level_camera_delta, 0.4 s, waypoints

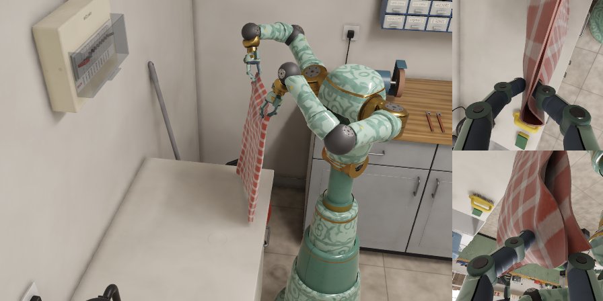R 96 798 1559, 7 82 -56, 89 20 41, 0, tips 0 0 96, 0 9 99. L 118 797 1306, -37 92 11, 93 37 0, 0, tips 0 5 99, 0 -6 99. Camera 2169, 0 58 81, 100 1 0

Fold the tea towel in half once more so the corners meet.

R548518509501521486500t500519487i500466477 L503518509500521492500t500475483i500531477
